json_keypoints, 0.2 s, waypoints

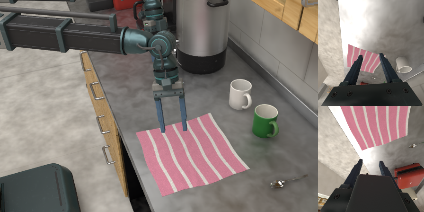R 622 -644 210, -1 -33 -94, 91 -39 13, 51. L 722 -264 210, 0 -33 -94, 92 36 -13, 51. Camera 351 -1346 890, 24 74 -62, 94 -34 -4
{"right": {"points": [623.9, -604.2, 323.5, 590.1, -630.1, 205.8, 654.7, -658.2, 214.9]}, "left": {"points": [722.2, -224.6, 323.7, 754.5, -251.6, 205.8, 689.0, -277.4, 215.1]}}

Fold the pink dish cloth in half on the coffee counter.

{"right": {"points": [658.1, -616.4, 325.4, 625.2, -654.4, 211.4, 689.9, -670.6, 217.8]}, "left": {"points": [719.8, -281.7, 326.2, 752.3, -320.0, 212.2, 687.0, -333.9, 217.9]}}
